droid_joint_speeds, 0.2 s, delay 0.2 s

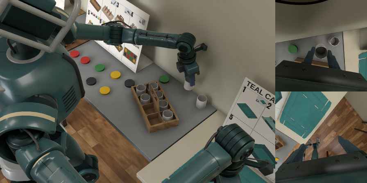R joints 94 55 -75 84 -89 108 -150, 500 -344 343, 0 0 -100, 0 -100 0, 110. L joints 51 34 -46 79 47 -92 43, 573 272 120, 19 5 -98, 25 -97 0, 40. Torso joints 441. Base. Camera 269 -727 1124, 6 68 -73, 100 -8 1

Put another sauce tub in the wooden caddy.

[0.01, -0.01, 0.00, -0.01, 0.00, 0.01, 0.00, 0.00, -0.14, 0.20, 0.07, 0.86, 0.16, -0.39, 0.51, 0.66, -0.005, 0.000, 0.000, 0.00]
